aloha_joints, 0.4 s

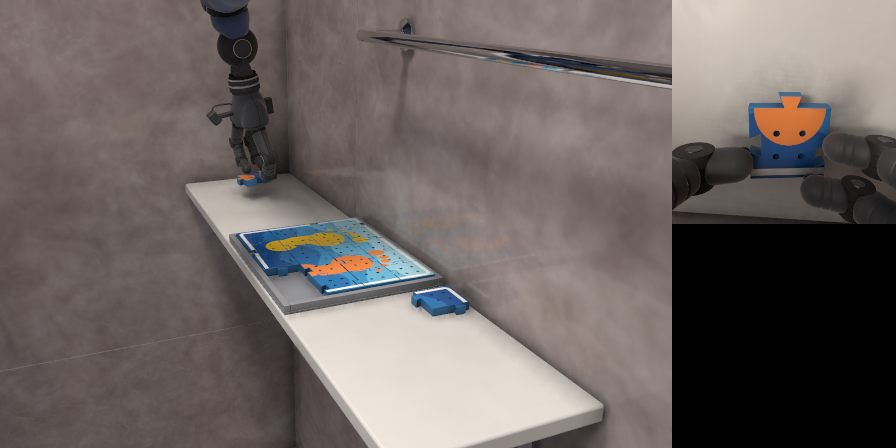R joints 103 1 -109 90 -67 5 85, 758 223 47, 15 7 -99, -9 99 6, 39, tips 0 -33 159, 15 35 162, -15 22 157. Torso joints 580. Base. Camera 393 -1073 403, 36 87 -33, 92 -38 0
[1.806, 0.009, -1.897, 1.571, -1.177, 0.082, 1.487, 0.26, 0.000, -0.033, 0.159, 0.015, 0.035, 0.162, -0.015, 0.022, 0.157, 0.580, 0.000, 0.000, 0.000]

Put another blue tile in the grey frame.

[1.852, 0.167, -1.957, 1.728, -1.060, 0.141, 0.965, 0.16, 0.000, -0.023, 0.155, 0.015, 0.020, 0.156, -0.015, 0.022, 0.157, 0.580, 0.000, 0.000, 0.000]
